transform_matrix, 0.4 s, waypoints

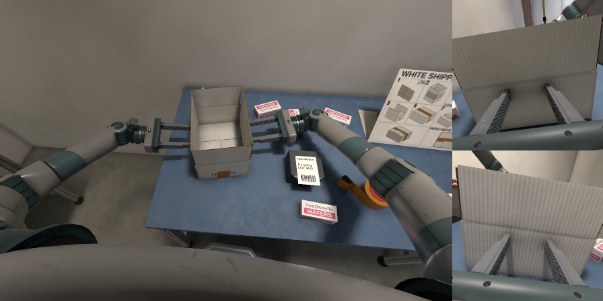R 609 -13 883, -22 96 -18, 98 22 0, 70. L 559 206 883, 22 -96 -17, -98 -22 0, 70. Base. Head 8 58. Camera 124 11 1515, 52 7 -85, 14 -99 0
right matrix: -0.038 0.976 -0.216 0.609 0.174 0.219 0.960 -0.013 0.984 -0.001 -0.178 0.883; gripper: 0.070
left matrix: 0.036 -0.975 0.218 0.559 -0.170 -0.221 -0.960 0.206 0.985 -0.002 -0.174 0.883; gripper: 0.070
base: 0.000 0.000 0.000
head: 0.139 1.011

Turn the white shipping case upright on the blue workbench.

right matrix: -0.037 0.975 -0.220 0.606 0.173 0.223 0.959 -0.007 0.984 -0.003 -0.177 0.881
left matrix: 0.038 -0.974 0.224 0.561 -0.170 -0.228 -0.959 0.201 0.985 -0.002 -0.174 0.880
